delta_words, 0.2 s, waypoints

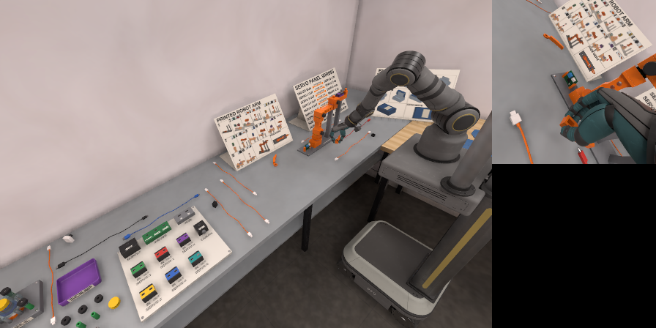R 408 709 1018, 4 100 -1, -85 4 52, 11, tips 13 27 104, 19 51 105, 5 51 105. Base. Camera 785, -7 62 78, 99 11 0

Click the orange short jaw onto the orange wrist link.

R right 37 up 48 away 23 tipnear 1 cw 2 tipright 2 close 11t502519493i499490497m500491496 B500500500
